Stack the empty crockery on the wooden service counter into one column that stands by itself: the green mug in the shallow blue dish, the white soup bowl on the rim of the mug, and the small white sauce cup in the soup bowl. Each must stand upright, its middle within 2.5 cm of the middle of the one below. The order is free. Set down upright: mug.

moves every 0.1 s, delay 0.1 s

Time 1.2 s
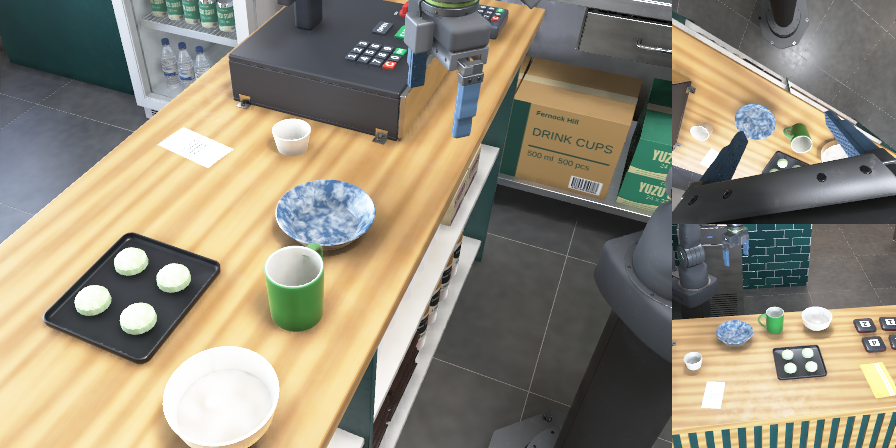C542 R529608423500600500534500406110

hold
R498501499
R496502498500499500500
R490505495500497500500
R483508492500494500500
R476512489500492500500
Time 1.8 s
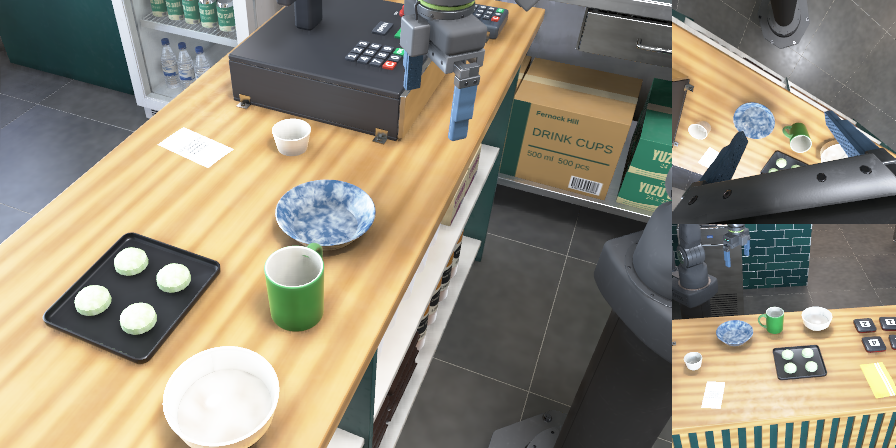C542 R527609422500600500536500407110

R472514487500491500500
R468516486500490500500
R464517485500489500500
R463518485500488500500
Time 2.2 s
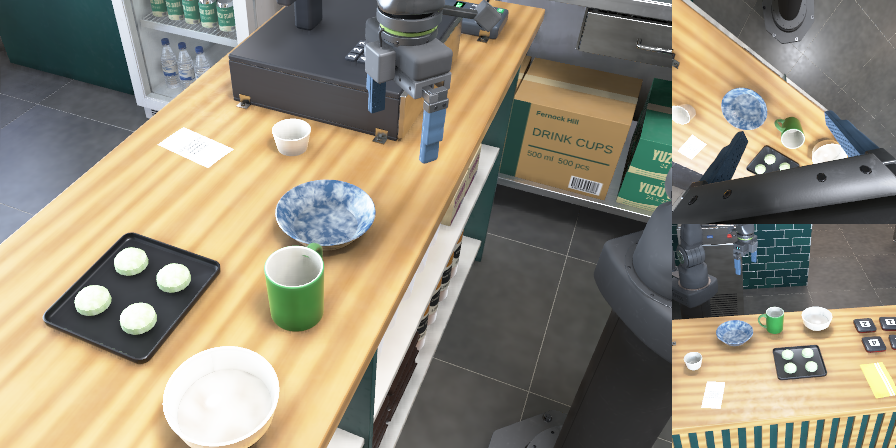C542 R516615417500600500547500412110

R464518486500488501500
R466519487500489501500
R468521486500489500500
R468524485500489500500
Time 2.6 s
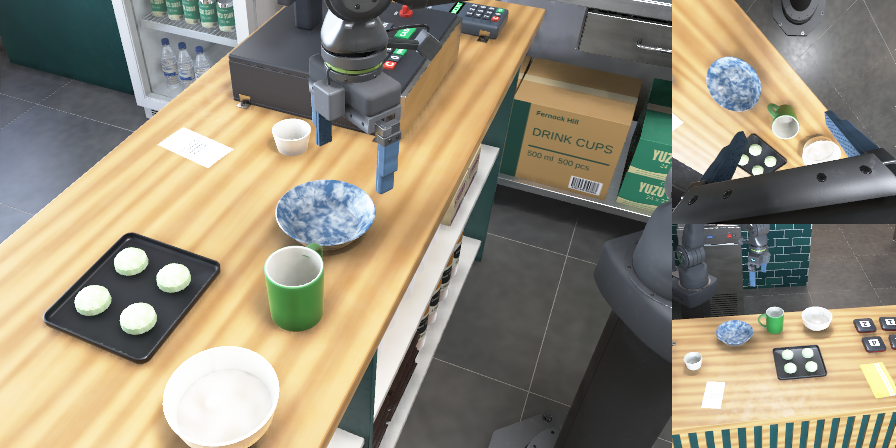C542 R501622412500600500561500421110

R469524485499489501500
R473526488499489501500
R478530490500489500500
R487531493500490500500
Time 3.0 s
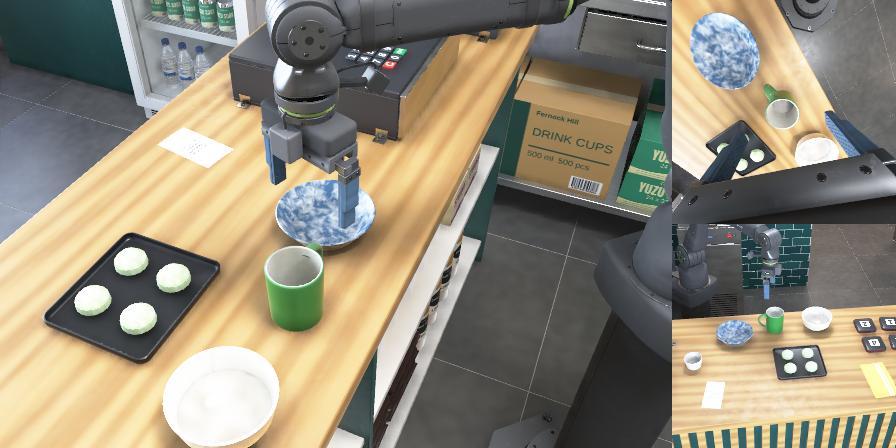C542 R489632406500600500573500432110

R494528496500492501500
R499520500500494501500
R500515500500496500500
R500507501500498500500
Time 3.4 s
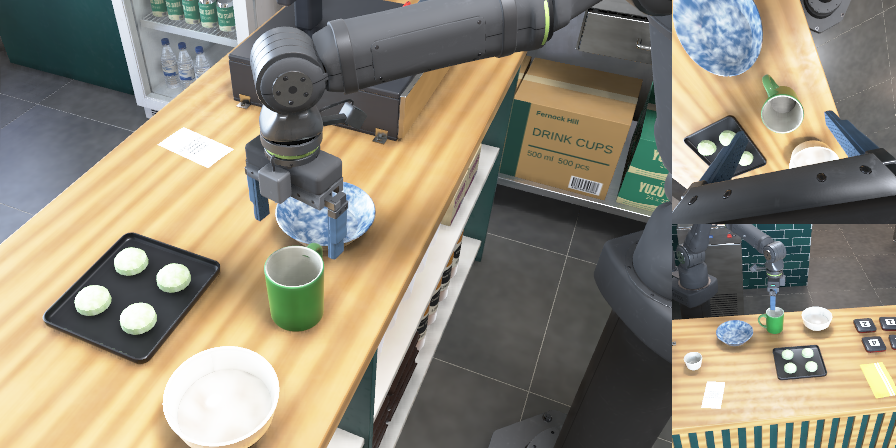C542 R485644404500600500581500441110

R500503500
hold
hold
hold
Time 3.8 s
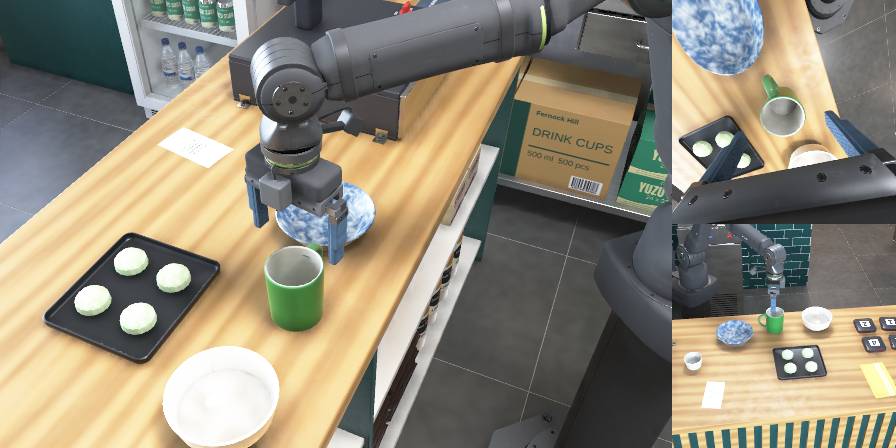C542 R485646404500600500582500442110

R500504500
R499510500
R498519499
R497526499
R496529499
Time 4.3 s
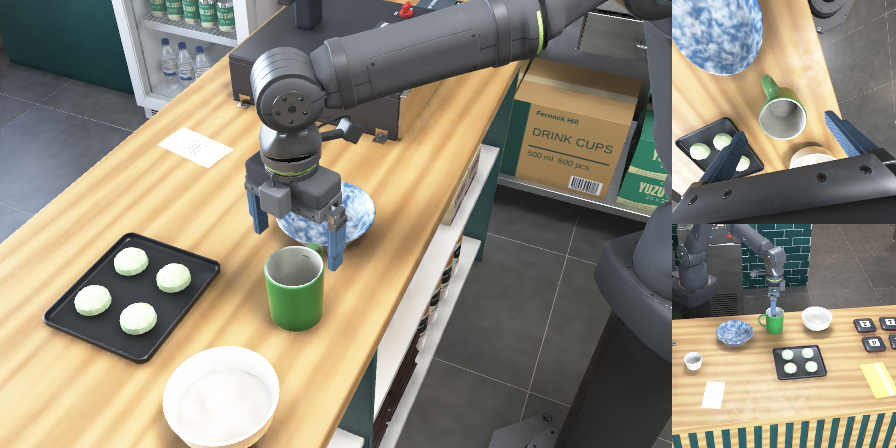C542 R485650404500600500582500442110

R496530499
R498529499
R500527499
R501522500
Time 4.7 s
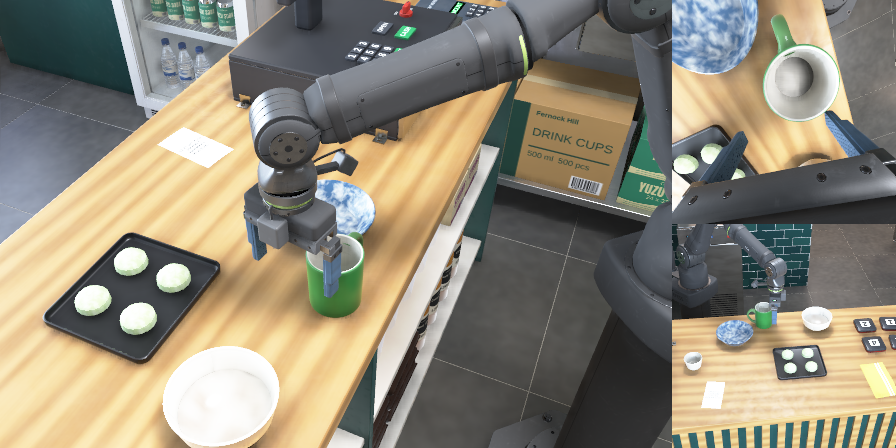C542 R483662404500600500582500442110

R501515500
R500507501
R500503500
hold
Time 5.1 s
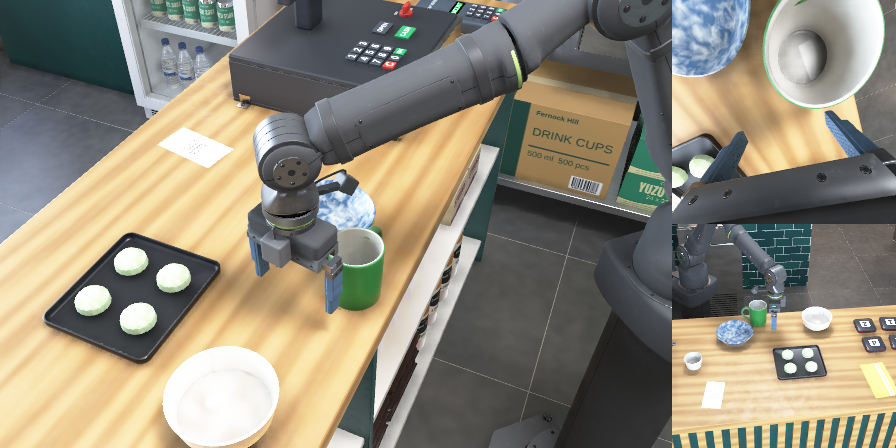C542 R484669404500600500582500442110

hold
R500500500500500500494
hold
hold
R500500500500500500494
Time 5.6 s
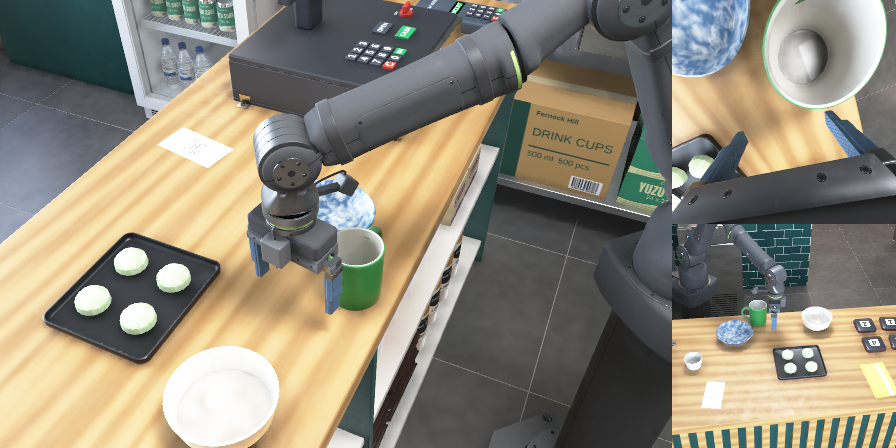C542 R484669403500600500582500442107

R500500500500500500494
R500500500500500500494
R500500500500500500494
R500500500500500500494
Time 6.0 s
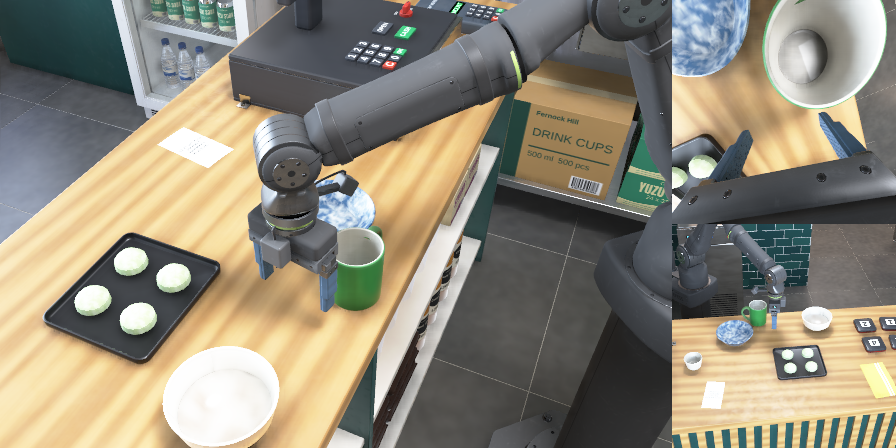C542 R484669403500600500582500442094

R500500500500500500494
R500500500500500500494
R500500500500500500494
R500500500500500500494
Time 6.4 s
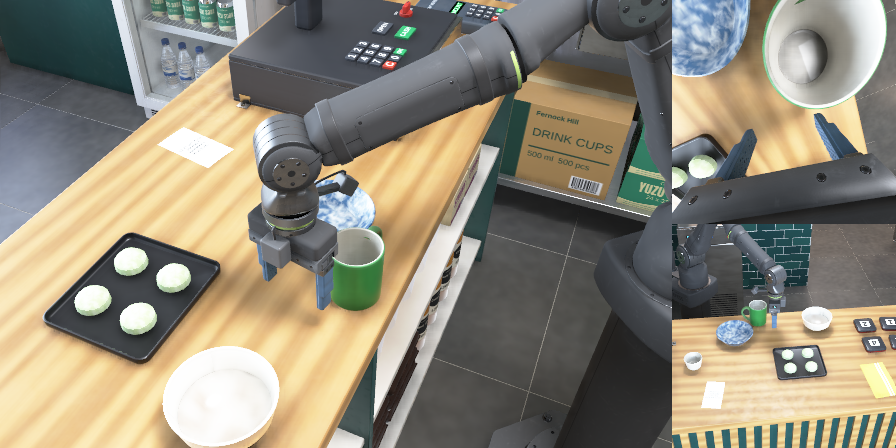C542 R484669403500600500582500442082

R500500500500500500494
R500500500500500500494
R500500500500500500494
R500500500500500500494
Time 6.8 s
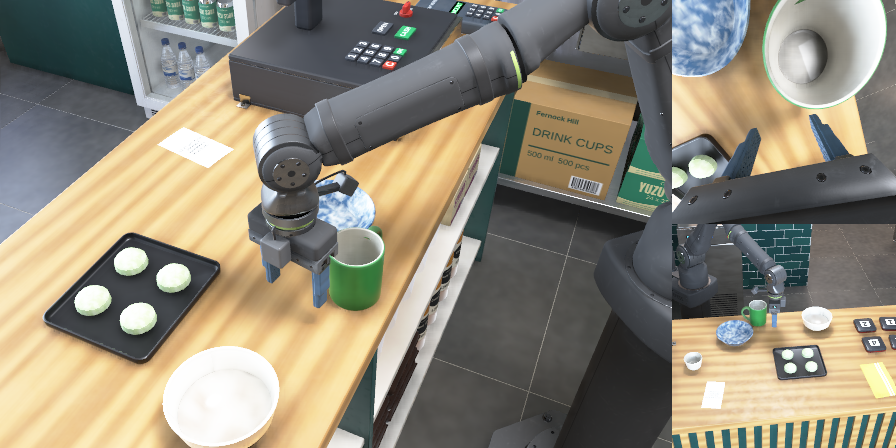C542 R484669403500600500582500442070

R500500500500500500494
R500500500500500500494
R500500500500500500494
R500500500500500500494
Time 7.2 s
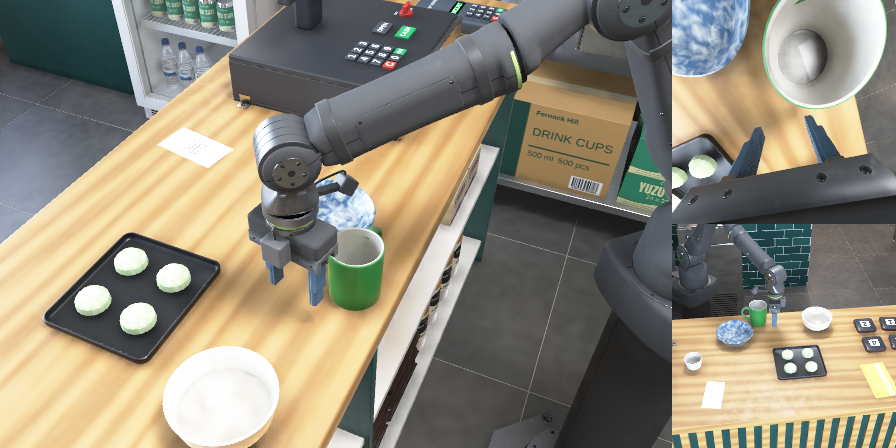C542 R484669403500600500582500442058

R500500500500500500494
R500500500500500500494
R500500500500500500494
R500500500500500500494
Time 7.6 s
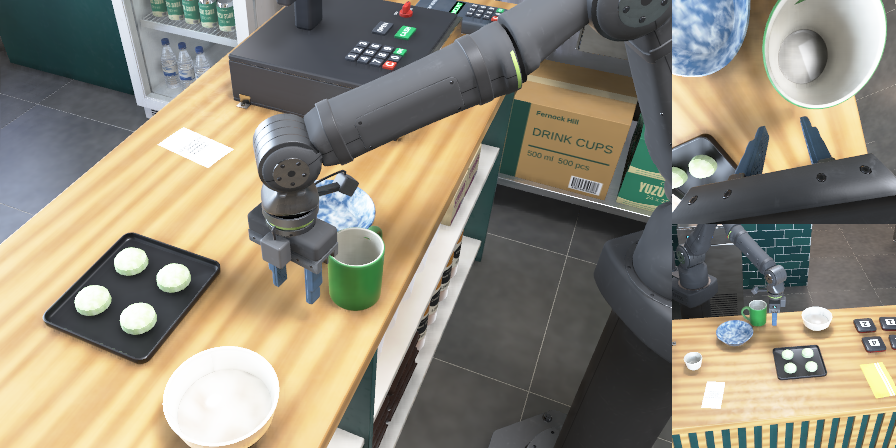C542 R484669403500600500582500442046

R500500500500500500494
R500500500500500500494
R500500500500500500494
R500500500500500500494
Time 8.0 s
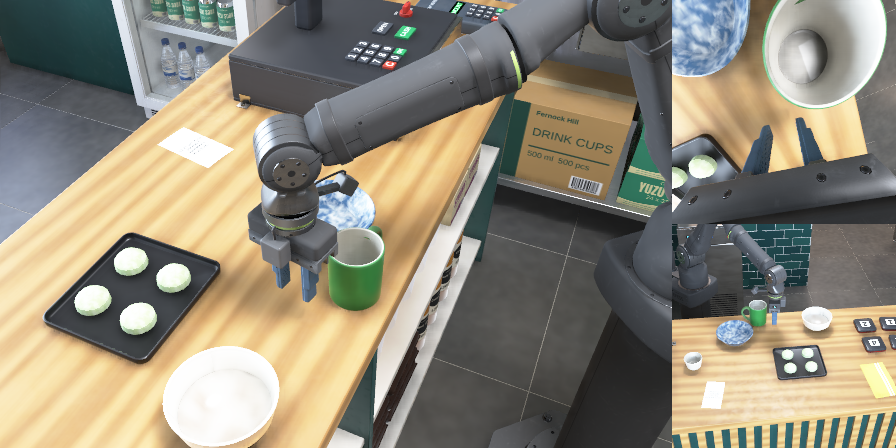C542 R484669403500600500582500442034

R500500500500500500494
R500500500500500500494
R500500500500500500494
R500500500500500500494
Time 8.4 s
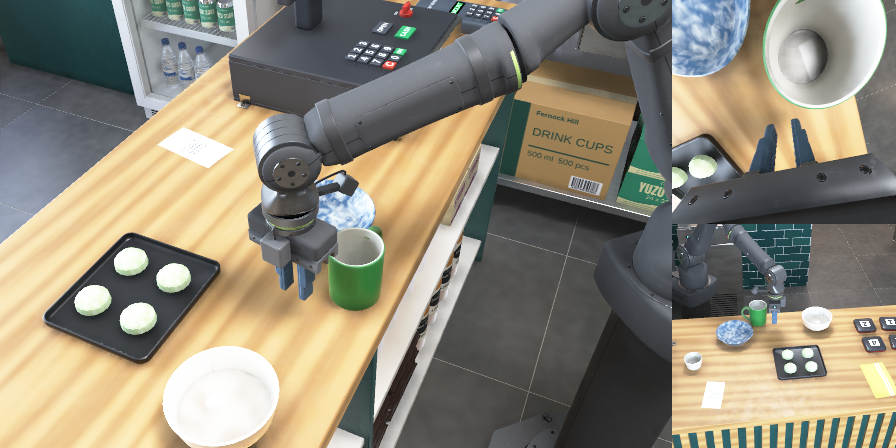C542 R484669404500600500582500442022

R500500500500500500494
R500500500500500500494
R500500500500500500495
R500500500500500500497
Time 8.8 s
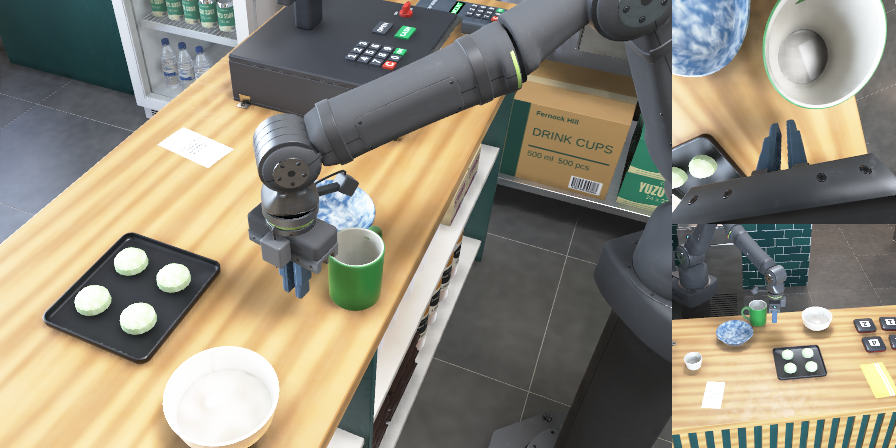C542 R484669404500600500582500442010

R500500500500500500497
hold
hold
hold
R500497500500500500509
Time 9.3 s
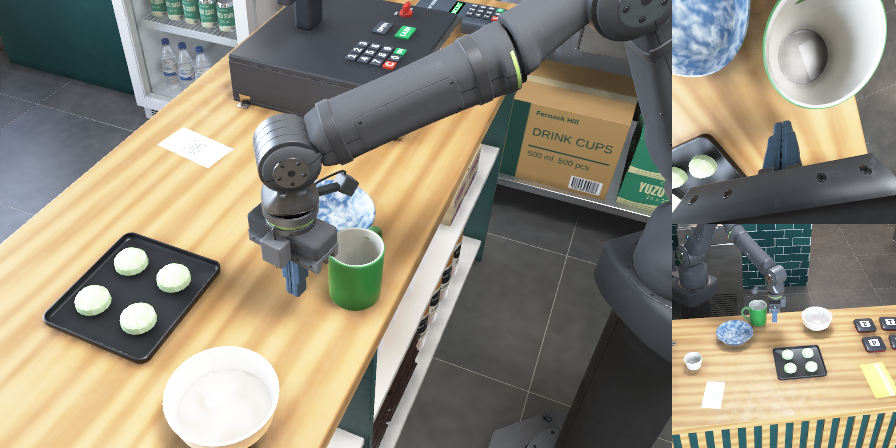C542 R484669404500600500582500442000

R500493500500500500529
R500486501
R500481501500500500540
R499474500500500500540
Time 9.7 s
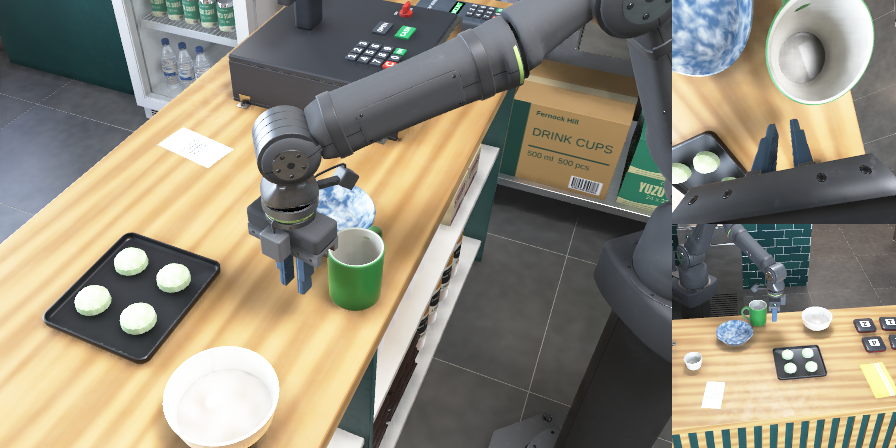C542 R484665404500600500582500442030

R500471499500500500540
R503469500500500500535
R506470503500500500530
R513476506
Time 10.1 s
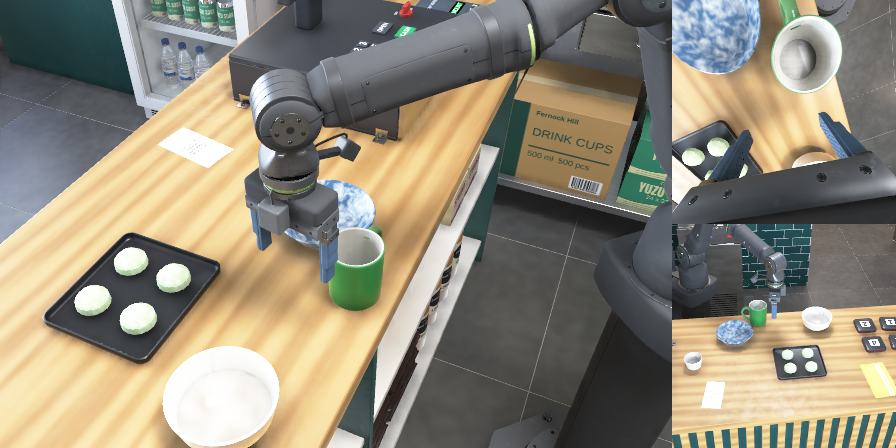C542 R484653404500600500582500442105

R521485510
R528491512
R529497514
R529501513
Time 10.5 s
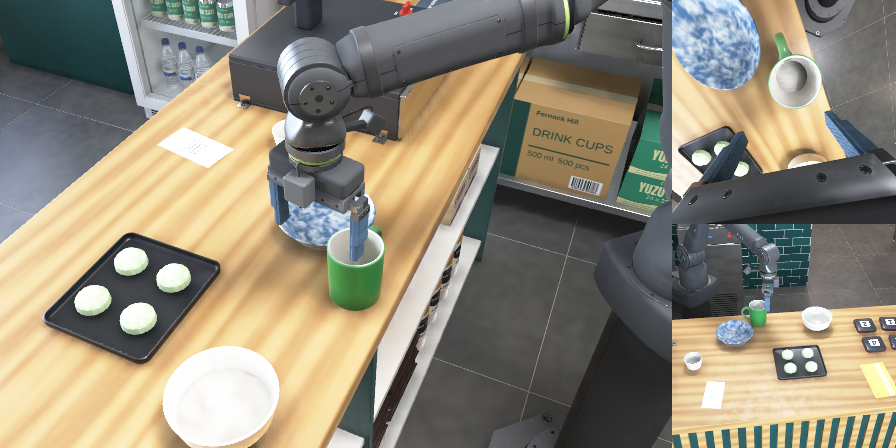C542 R493647408499600500582500442110

R528504513
R521509509
R513513506
R505513502
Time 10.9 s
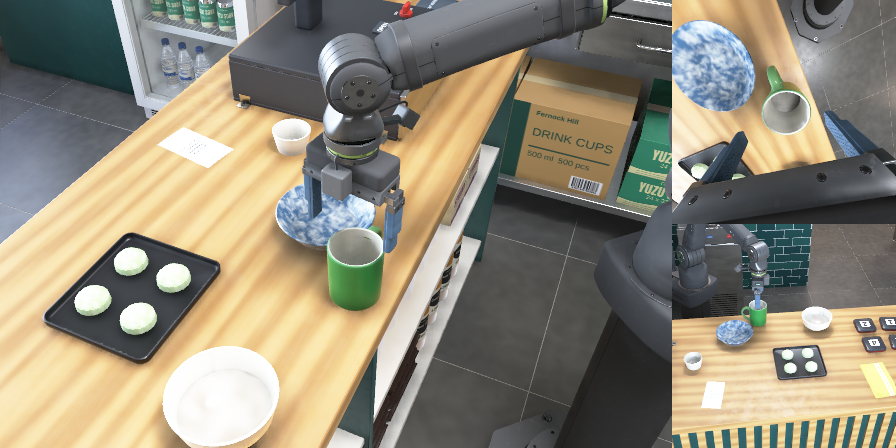C542 R503650412499600500582500442110

R501509500
hold
hold
hold
